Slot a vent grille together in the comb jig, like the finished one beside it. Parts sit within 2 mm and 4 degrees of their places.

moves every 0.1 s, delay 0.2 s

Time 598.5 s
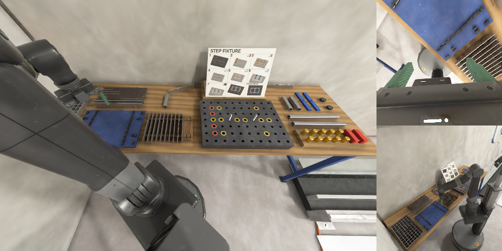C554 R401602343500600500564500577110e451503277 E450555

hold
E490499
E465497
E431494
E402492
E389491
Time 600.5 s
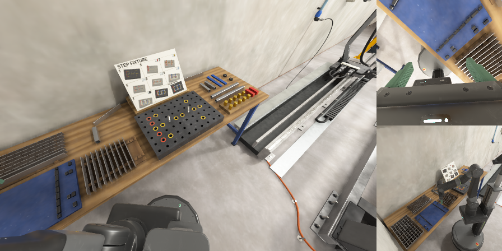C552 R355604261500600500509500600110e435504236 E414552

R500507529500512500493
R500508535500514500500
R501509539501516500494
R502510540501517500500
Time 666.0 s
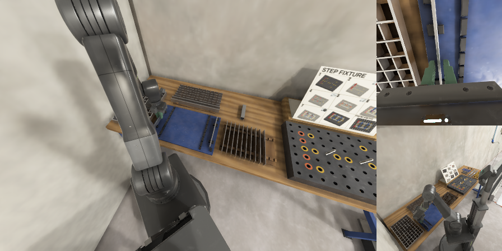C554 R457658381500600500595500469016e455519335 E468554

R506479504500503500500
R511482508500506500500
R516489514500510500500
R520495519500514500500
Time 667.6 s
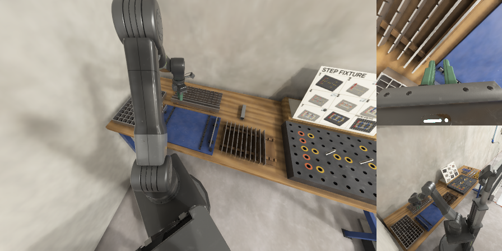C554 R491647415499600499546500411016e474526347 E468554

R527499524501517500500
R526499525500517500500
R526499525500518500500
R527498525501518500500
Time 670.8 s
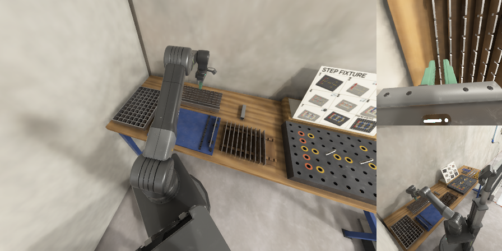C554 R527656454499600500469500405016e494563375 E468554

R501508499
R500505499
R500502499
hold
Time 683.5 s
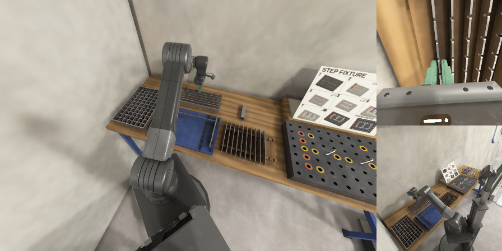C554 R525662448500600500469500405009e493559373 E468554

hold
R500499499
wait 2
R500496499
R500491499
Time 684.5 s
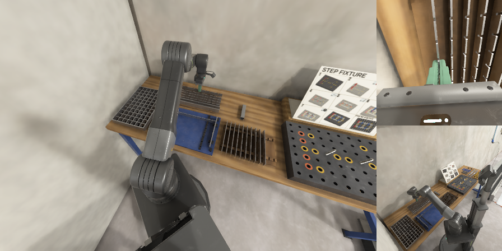C554 R525659448500600500469500405003e493557372 E468554

R496481486
R492487476
R488493466
R486497460
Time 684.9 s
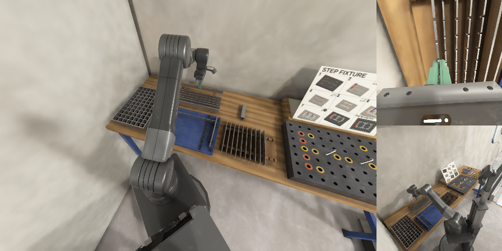C554 R524649445500600500469500405003e492551368 E468554

R485499456500500501500
R485499455
R485499454
R484499454
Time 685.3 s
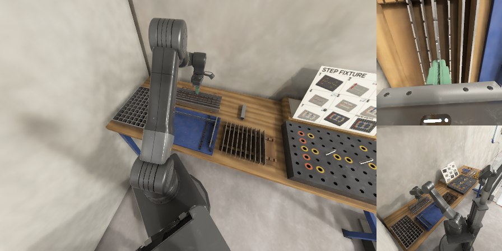C554 R518648428499600500469500405003e489538359 E468554

R484499454500500501500
R485499454
R485499454
R484499455
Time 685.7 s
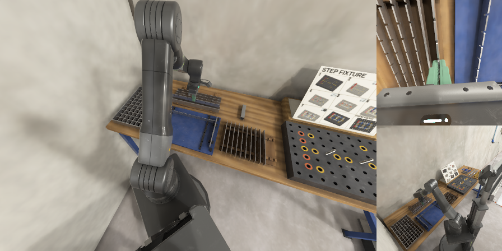C554 R512648409498600501469500405003e486527348 E468554

R485500458
R487500462500500501500
R490501470
R492501477
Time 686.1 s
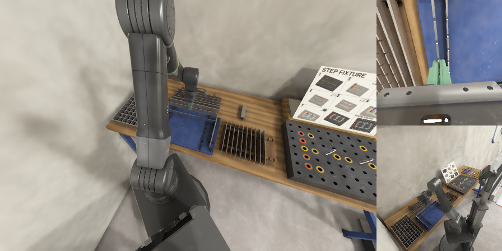C554 R506648391498600501469500405003e482519337 E468554

R493502483
R495503488
R496504491
R497504493
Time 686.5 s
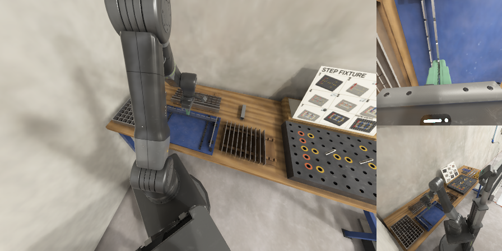C554 R503649382497600501469500405003e481516332 E468554

hold
hold
hold
R500501499
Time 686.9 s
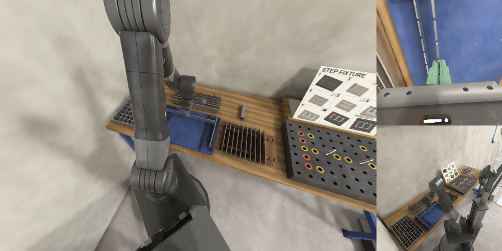C554 R502651380497600501469500405003e481516332 E468554

R501503499
R501503499
R501502499
R501501498
R501501498500500499500
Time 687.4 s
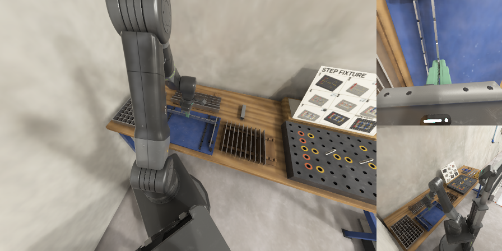C554 R502652379497600500469500405003e481516333 E468554

R501502499
R500503500500500499500
R499504500500500499500
R499504499
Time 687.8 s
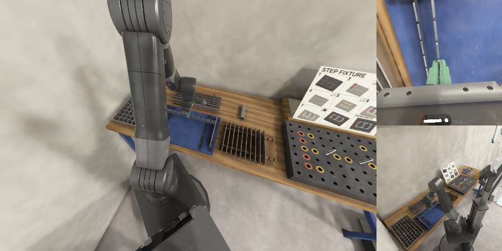C554 R503653379498600500469500405003e481517334 E468554

R499505499500500499500
R499506499
R499506499
R500505499
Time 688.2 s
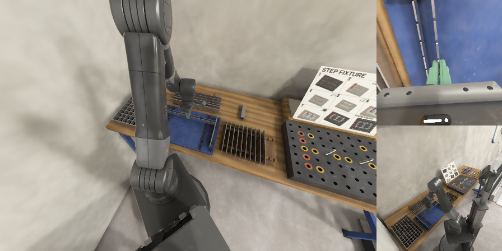C554 R503655379499600500469500405003e481518336 E468554

R500504499
R499504499
R499504498
R499504499500500500500
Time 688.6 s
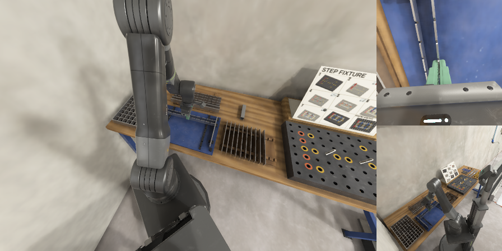C554 R503658380500600500469500405003e481519338 E468554

R500504499
R500503499
R500502499
hold
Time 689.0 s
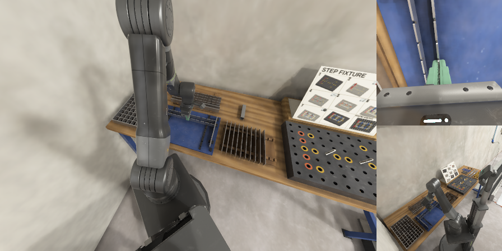C554 R503660379500600500469500405003e481520340 E468554

hold
hold
hold
R499500499500500500515
R499500499500500500514
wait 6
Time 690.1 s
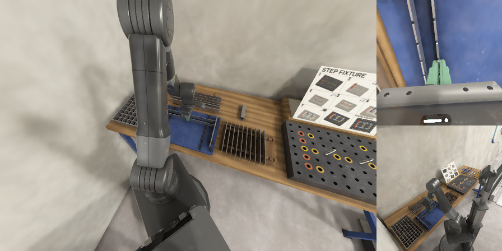C554 R503661379500600500469500405003e481521340 E468554

hold
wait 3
R500495499
R500491499
R500484499
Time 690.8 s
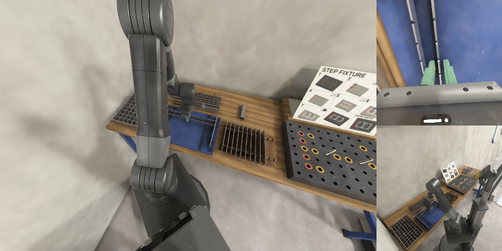C554 R503661379500600500469500405017e481521340 E468554

R499479501
R501479507
R505483515
R509491526
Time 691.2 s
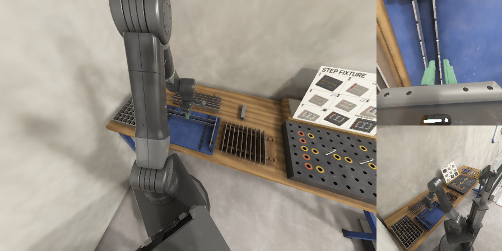C554 R503654380500600500469500405017e481518335 E468554

R511497536
R513500542
R515500545
R516500545
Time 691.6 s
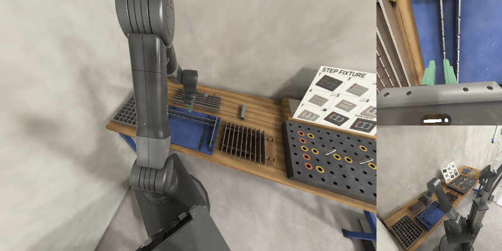C554 R507650393500600500469499405017e482519338 E468554

R515500544
R515499544
R515499545
R516500545
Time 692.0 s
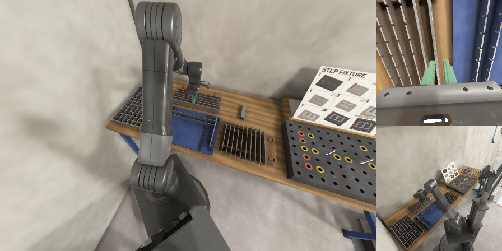C554 R513651412500600499469499405017e486528349 E468554

R515500544
R514499540
R512499535
R509503525501500499500
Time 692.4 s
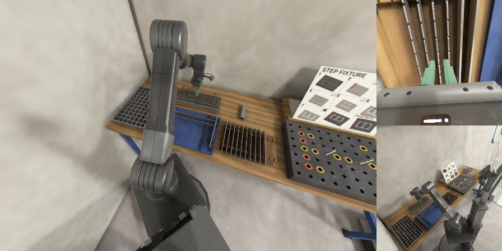C554 R520651432500600499469499405017e489539360 E468554

R505509516
R501513507
R500516502
R499515499
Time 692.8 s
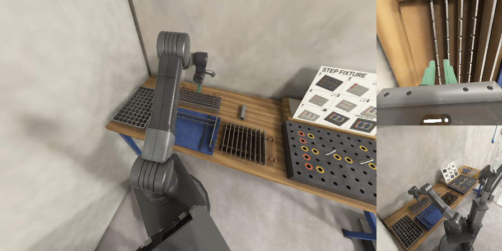C554 R523654442500600500469500405017e491548367 E468554

R500513499
R500509499
R500507499
R499504499
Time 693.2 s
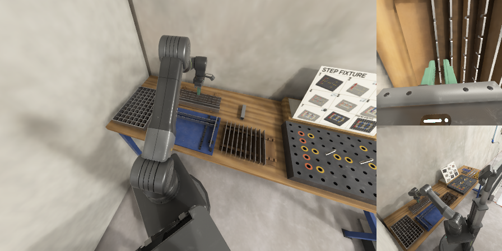C554 R523660442500600500469500405017e492552369 E468554

hold
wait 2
R500499499500500500493
hold
hold
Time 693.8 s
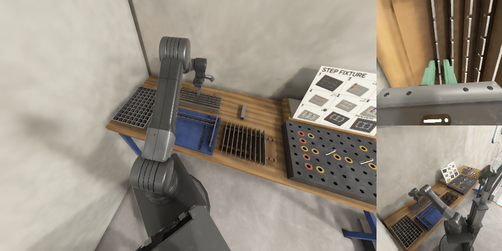C554 R523662442500600500469500405017e492553370 E468554

hold
R500498499500500500491
hold
hold
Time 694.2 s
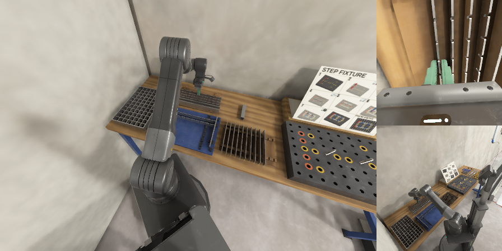C554 R523662442500600500469500405003e492553370 E468554

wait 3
R499495498
R499491498
R500484499
R501479499
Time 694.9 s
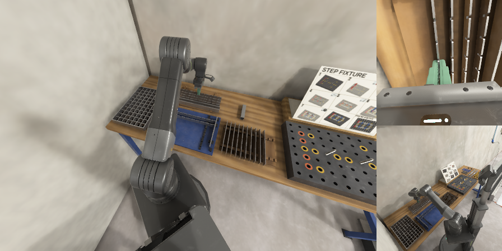C554 R523661442500600500469500405003e492553370 E468554

R500475497
R498475494
R495481485
R492488475
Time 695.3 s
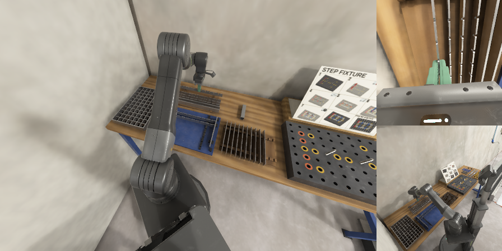C554 R523652442500600500469500405003e491549367 E468554

R489494465
R486498458500500501500
R485499455
R485499454
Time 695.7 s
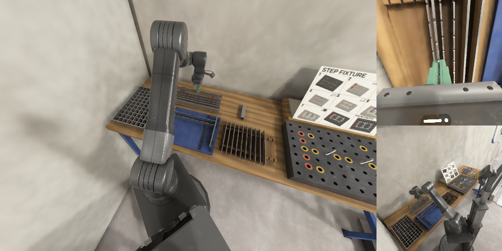C554 R520648430500600500469500405003e489540360 E468554

R484499454
R484499454
R484499454500500501500
R484499454
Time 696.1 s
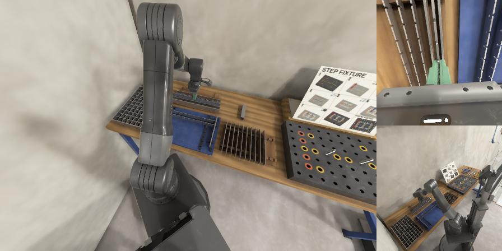C554 R513648411500600500469500405003e486528349 E468554

R484499454
R484499455
R486499458
R487499462
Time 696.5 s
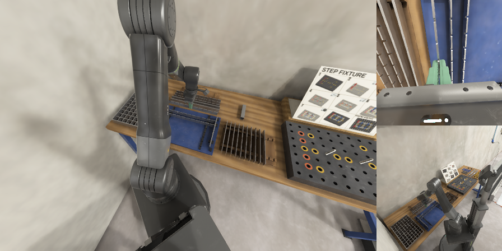C554 R507648392499600500469500405003e483520338 E468554

R489500469
R492502475
R495503482500500501500
R496503488
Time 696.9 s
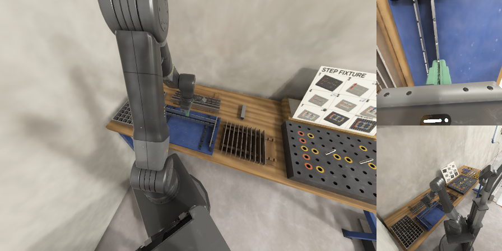C554 R502648377499600500469500405003e480514329 E468554

R497503491
R497503494
R498502496
hold
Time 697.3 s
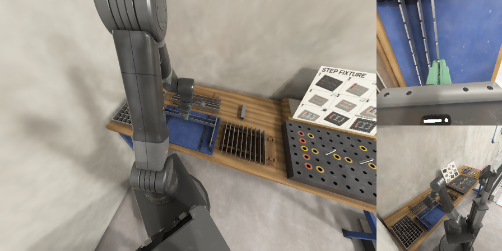C554 R500650373498600500469500405003e480513327 E468554

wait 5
R499500499
hold
hold
hold
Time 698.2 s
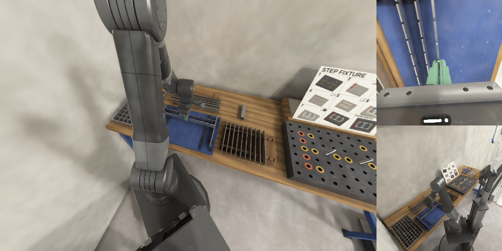C554 R500651372498600500469500405003e479514328 E468554

R500501500
R500503500
R500504499
R500504498500500499500
hold
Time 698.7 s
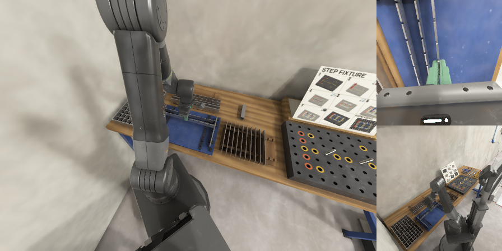C554 R500652372498600500469500405003e480514328 E468554

R500501499
R501502499
R501503499500500499500
R500504499
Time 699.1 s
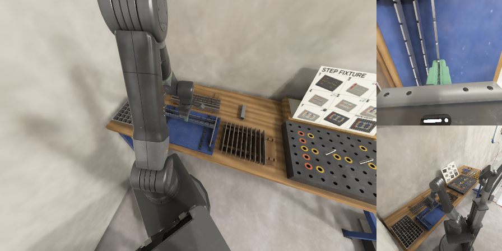C554 R500653372499600500469500405003e480515330 E468554

R499504499500500499500
R499505499500500499500
R499506499
R498506499
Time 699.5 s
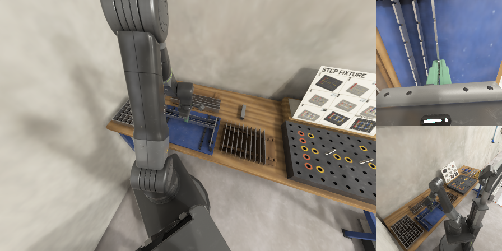C554 R501655372500600500469500405003e480516331 E468554

R499505499
R499505499
R499505499
R499504499
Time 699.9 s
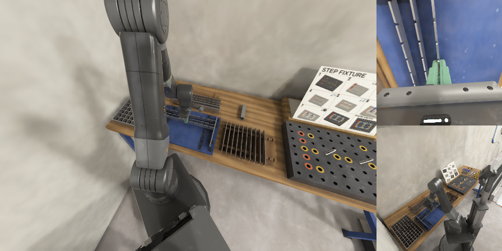C554 R500658372500600500469500405003e479517334 E468554

R500504499
R500504499
R500503499
hold
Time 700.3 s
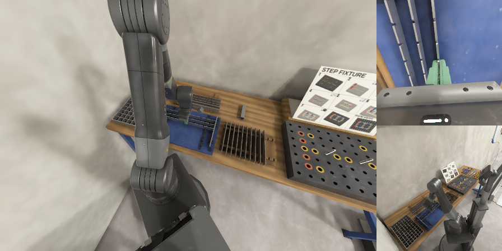C554 R500660372500600500469500405003e480518336 E468554

hold
hold
R499500500500500500515
R499500500500500500514
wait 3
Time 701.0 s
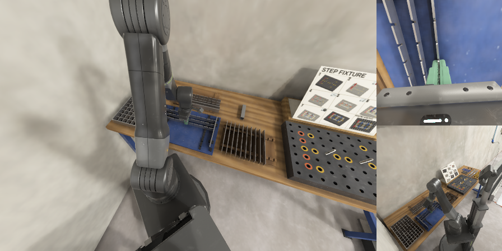C554 R500661372501600500469500405003e480519337 E468554

hold
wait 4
R500496499
R500492499
R500486499
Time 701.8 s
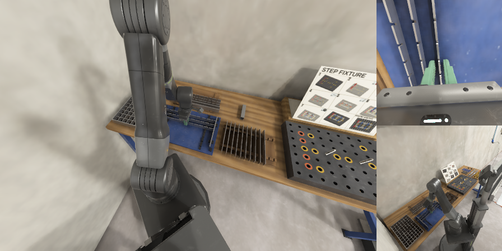C554 R500661372500600500469500405017e480519337 E468554

R500481500
R501480504
R503482510
R507488521
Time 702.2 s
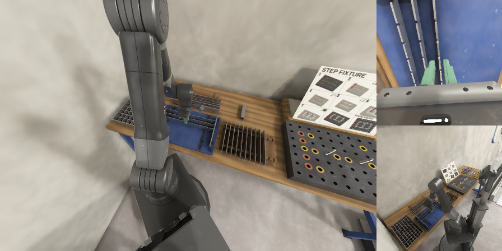C554 R500656372500600500469500405017e479516332 E468554

R510495530
R512500537
R513501541
R514500542
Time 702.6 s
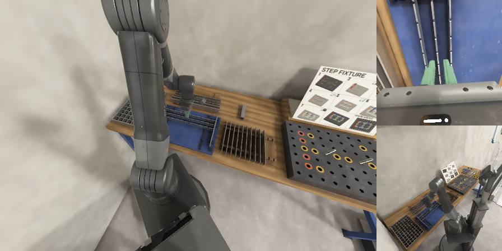C554 R503650381500600500469500405017e480516332 E468554

R514500542
R514500542
R514500542
R514499542
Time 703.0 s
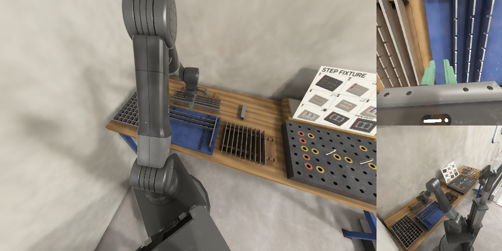C554 R509651399500600499469499405017e483523343 E468554

R514499542
R513499541
R513499539501499500500
R512499534
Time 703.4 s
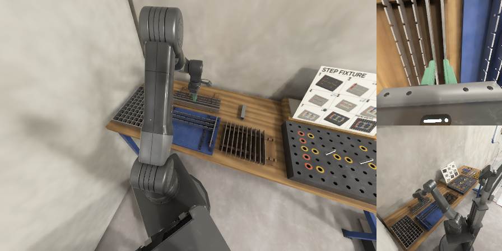C554 R515651417500600499469499405017e487532353 E468554

R510500528501500500500
R507505520
R504510512
R502514505
